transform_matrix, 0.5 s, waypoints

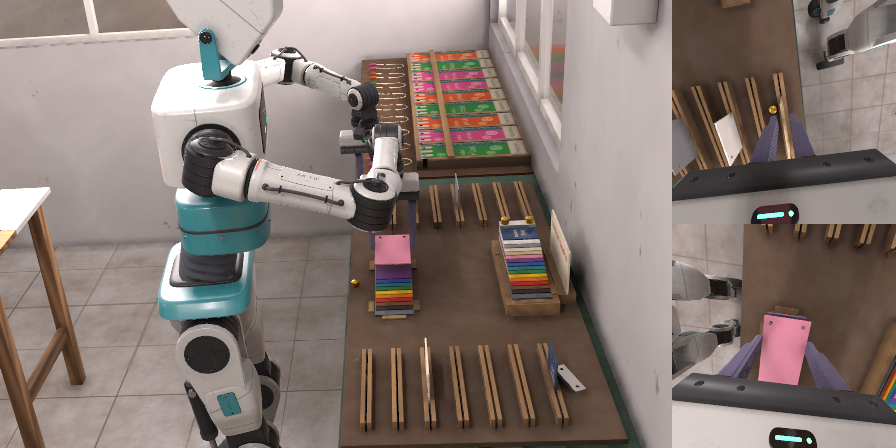R 407 5 83, 0 0 -100, 100 -10 0, 79. L 376 285 84, 0 0 -100, -100 10 0, 22. Base. Camera 263 -1727 1039, 1 89 -46, 100 -5 -7
right matrix: 0.097 0.995 0.002 0.407 0.995 -0.097 0.003 0.005 0.004 0.002 -1.000 0.083; gripper: 0.079
left matrix: -0.095 -0.995 0.000 0.376 -0.995 0.095 -0.003 0.285 0.003 0.000 -1.000 0.084; gripper: 0.022
base: 0.000 0.000 0.000

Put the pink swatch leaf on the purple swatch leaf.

right matrix: 0.098 0.995 0.003 0.407 0.995 -0.098 0.003 0.005 0.003 0.003 -1.000 0.060; gripper: 0.069
left matrix: -0.095 -0.995 0.000 0.376 -0.995 0.095 -0.003 0.285 0.003 -0.001 -1.000 0.084
